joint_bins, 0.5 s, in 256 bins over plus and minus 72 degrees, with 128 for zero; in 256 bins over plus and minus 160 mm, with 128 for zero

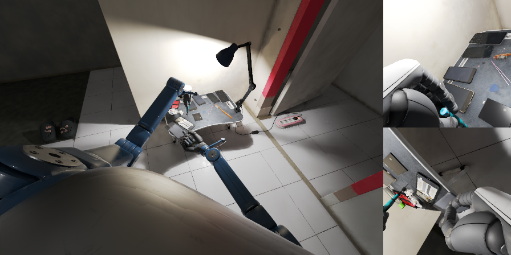R joints 24 -2 -57 67 85 -18 110, 654 373 364, 32 87 38, 13 35 -93, 0, tips 46 111 135, 41 156 173, 7 57 91, -14 54 83, -31 53 78. L joints 26 25 -6 82 16 -67 18, 853 465 381, 6 -1 -100, -96 -26 -5, 4, tips 21 -55 176, 33 -79 178, 8 -81 177, -14 -61 79, -32 -60 72. Torso joints 6. Camera 124 39 1115, 57 30 -76, 47 -88 0

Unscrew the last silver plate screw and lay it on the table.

128 128 128 128 128 128 128 0 128 128 128 128 128 128 128 128 128 128 128 128 128 128 128 128 128 128 129 127 128 128 0 128 128 128 128 128 128 128 128 128 128 128 128 128 128 128 128
